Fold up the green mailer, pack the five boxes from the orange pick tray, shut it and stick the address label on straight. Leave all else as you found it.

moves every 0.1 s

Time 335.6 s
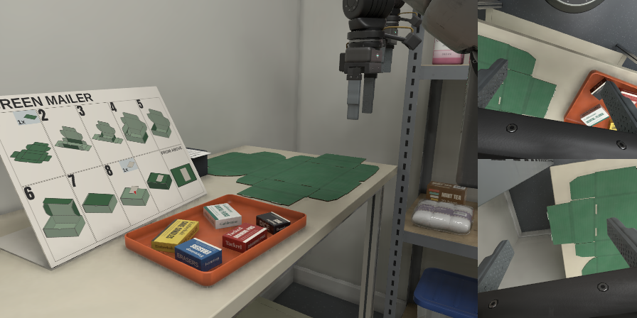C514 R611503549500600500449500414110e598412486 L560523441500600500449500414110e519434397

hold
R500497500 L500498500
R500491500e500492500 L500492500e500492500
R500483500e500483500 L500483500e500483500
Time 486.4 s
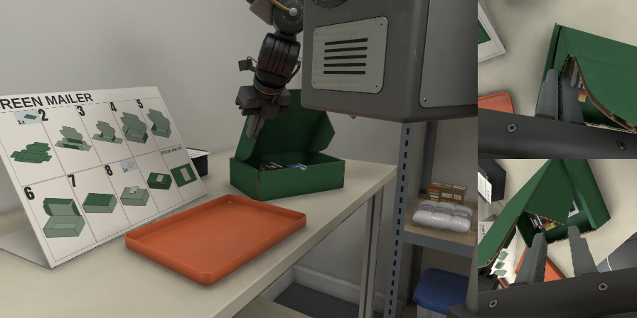C514 R567527493435576507576565507027e670457488 L505538473477583551590498543002e476439439

R496490502468505523500
R493490502467504521500
R492490502466503520500
R493489502465502519500
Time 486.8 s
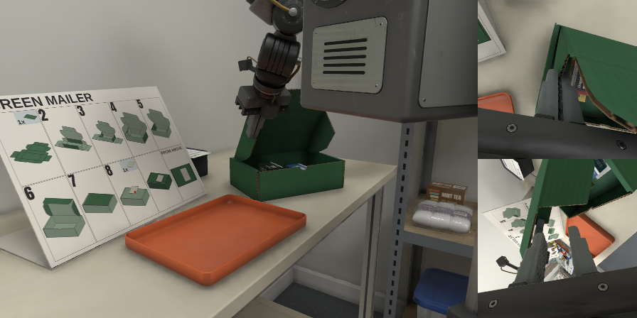C514 R565522494415550481553578468027e680467483 L505538473477583551590498543002e476439439

R494489502465500518500
R494488502465499518500e494525502
R494489502466498517500
R496490502471497514500
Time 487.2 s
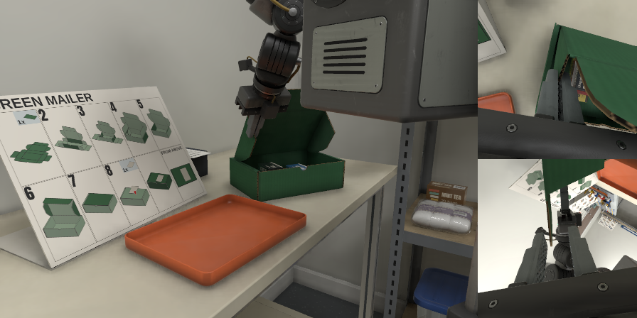C514 R563517495408514463536565433027e678477483 L505538473477583551590498543002e476439439

R497493502477496510500
R498496501487497506500
hold
R499500499499500501500
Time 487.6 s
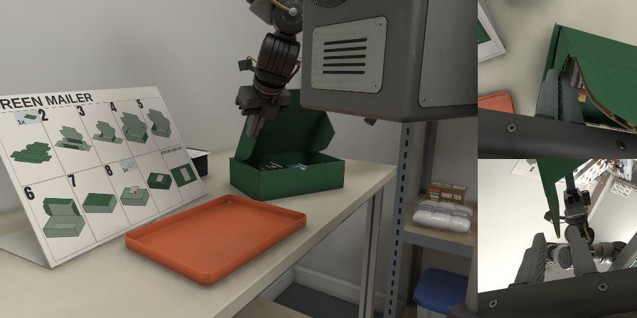C514 R562516495409500459534556425027e675485484 L505538473477583551590498543002e476439439

hold
R498500499500500500503
R489499496
R480499492500501500496
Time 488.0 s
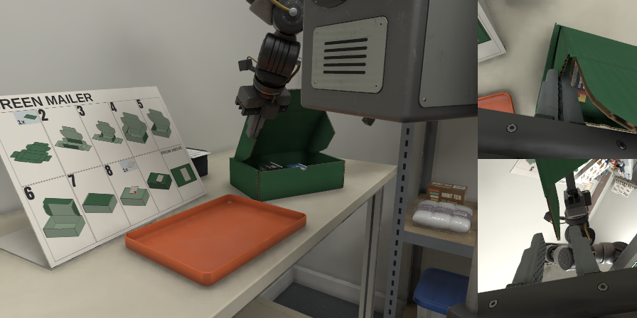C514 R561516495409500459534556425030e674485484 L505538473477583551590498543002e476439439

R480500491
R486500493
R493500497
R497500499500500500478
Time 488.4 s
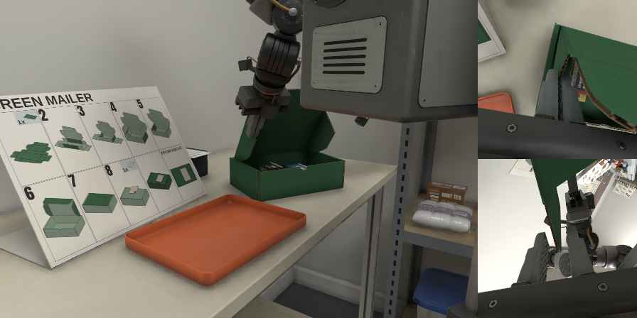C514 R554516492408500460533556424016e671487486 L505538473477583551590498543002e476439439

hold
hold
hold
L499500500500500500514
L499500500500500500512
